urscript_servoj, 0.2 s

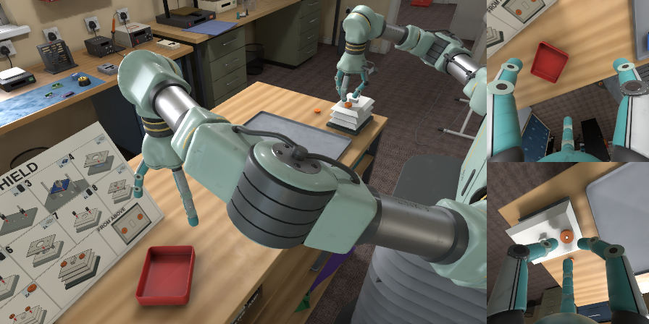R joints 89 63 -69 99 -142 140 132, 468 -396 132, 0 0 -100, 86 51 0, 36, tips 0 -26 147, 23 13 147, -23 13 147. L joints 121 37 -115 65 -105 118 -106, 579 328 221, 0 0 -100, 0 -100 0, 142, tips 0 82 147, 71 -41 147, -71 -41 147. Torso joints 307. Base. Camera 207 631 655, 45 -64 -62, -84 -54 -5
servoj([1.5474, 1.0909, -1.2068, 1.7270, -2.4809, 2.4514, 2.2982]) # right
rq_move(190) # right
set_thumb([0.000, -0.026, 0.147]) # right
set_index([0.023, 0.013, 0.147]) # right
set_middle([-0.023, 0.013, 0.147]) # right
servoj([2.1141, 0.6442, -2.0092, 1.1328, -1.8404, 2.0547, -1.8476]) # left
rq_move(0) # left
set_thumb([0.000, 0.082, 0.147]) # left
set_index([0.071, -0.041, 0.147]) # left
set_middle([-0.071, -0.041, 0.147]) # left
set_torso([0.307])
set_base([0.000, 0.000, 0.0000])

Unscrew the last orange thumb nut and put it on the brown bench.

servoj([1.5418, 1.1067, -1.2094, 1.7719, -2.4569, 2.4356, 2.5237]) # right
set_index([0.023, 0.012, 0.147]) # right
servoj([2.1153, 0.6431, -2.0101, 1.1304, -1.8404, 2.0567, -1.8504]) # left
set_torso([0.305])
set_base([0.000, 0.000, -0.0002])
